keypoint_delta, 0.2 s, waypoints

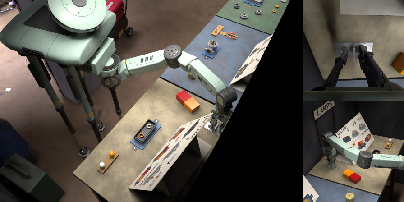R 292 1141 685, 0 100 0, -79 0 62, 30. Base. Camera 1180, -3 80 60, 100 4 0

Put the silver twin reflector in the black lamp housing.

R500500500499500500500500501 B499500500
